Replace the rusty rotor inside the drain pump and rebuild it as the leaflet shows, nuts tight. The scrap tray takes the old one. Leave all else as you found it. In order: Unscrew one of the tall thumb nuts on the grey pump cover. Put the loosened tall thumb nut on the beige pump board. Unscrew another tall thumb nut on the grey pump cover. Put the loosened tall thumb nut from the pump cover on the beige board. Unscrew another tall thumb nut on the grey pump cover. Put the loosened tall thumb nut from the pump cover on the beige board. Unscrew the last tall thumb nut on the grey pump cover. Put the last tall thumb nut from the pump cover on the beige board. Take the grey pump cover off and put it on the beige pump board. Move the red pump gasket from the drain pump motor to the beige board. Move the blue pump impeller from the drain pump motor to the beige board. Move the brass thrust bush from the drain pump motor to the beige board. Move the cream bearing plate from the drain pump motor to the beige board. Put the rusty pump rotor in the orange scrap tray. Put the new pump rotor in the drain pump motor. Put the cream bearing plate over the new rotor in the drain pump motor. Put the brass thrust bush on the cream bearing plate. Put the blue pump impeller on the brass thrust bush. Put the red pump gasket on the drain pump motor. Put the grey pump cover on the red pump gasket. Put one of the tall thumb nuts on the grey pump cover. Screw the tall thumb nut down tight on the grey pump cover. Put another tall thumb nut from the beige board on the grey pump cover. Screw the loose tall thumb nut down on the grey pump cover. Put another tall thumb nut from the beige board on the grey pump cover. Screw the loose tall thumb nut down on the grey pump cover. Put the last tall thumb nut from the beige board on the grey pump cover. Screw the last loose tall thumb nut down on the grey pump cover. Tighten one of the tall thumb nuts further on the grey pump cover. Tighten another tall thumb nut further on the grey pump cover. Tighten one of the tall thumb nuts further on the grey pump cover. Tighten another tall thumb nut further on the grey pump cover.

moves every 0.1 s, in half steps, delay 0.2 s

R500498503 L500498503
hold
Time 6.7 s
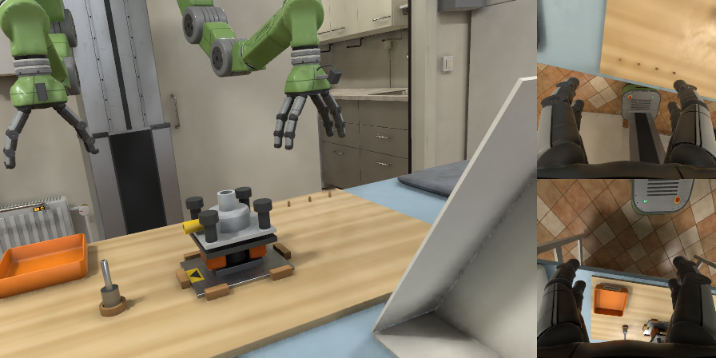C514 R389526447500600500581500558126t518426647i518574647m482574647r482426647e365488516 L519533464500600500418500442126t518574647i518426647m482426647r482574647e477485527

Re503514493 Le502496499
R498500501
Re503514493
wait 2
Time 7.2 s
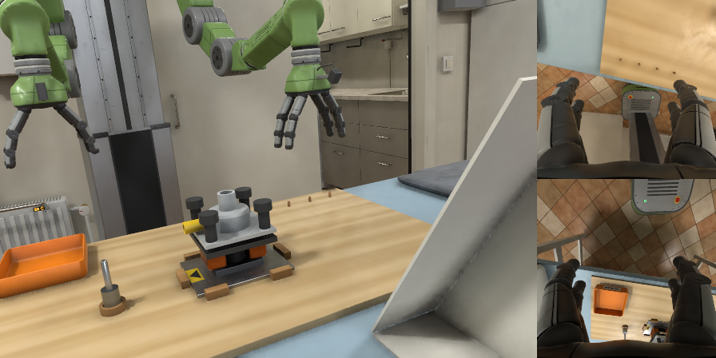C514 R389526447500600500581500558126t518426647i518574647m482574647r482426647e366490515 L519532464500600500418500442126t518574647i518426647m482426647r482574647e477485527

hold
hold
hold
B505503497
B514509493
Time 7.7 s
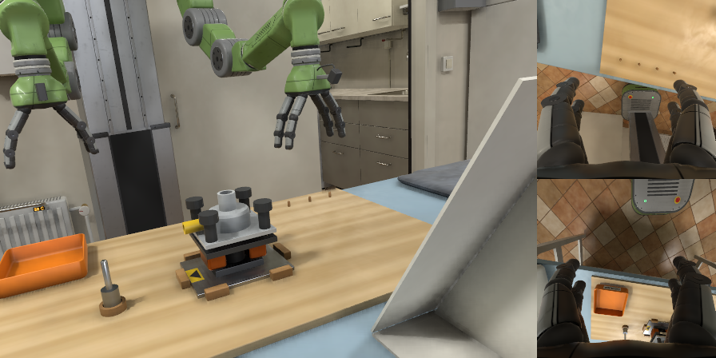C514 R389526447500600500581500559126t518426647i518574647m482574647r482426647e366490515 L519532464500600500418500442126t518574647i518426647m482426647r482574647e477485527

B523515488
B531520484
B539524481
B545527478
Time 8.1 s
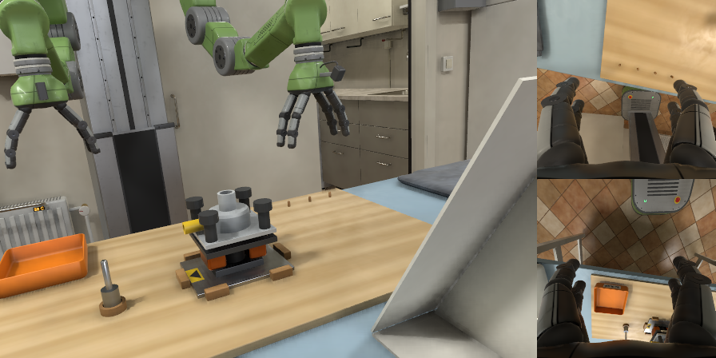C514 R393526444500600500583500556126t518426647i518574647m482574647r482426647e374490511 L523532458501600500417500444126t518574647i518426647m482426647r482574647e486485520

B549530475
B551531474
B551531474
B549530475
